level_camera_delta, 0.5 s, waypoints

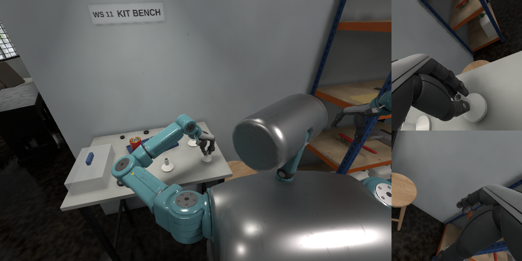R 570 393 573, 0 100 0, -7 0 100, 96, tips 15 -12 123, 21 106 124, 4 106 125. L 35 557 678, 0 100 0, -78 0 -63, 7, tips 15 -34 124, 24 -54 126, 6 -56 125. Base. Camera 616, -2 53 85, 100 4 0

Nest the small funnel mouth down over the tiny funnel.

L490441504500496500493t501495498i499504498m500502499 B500500500
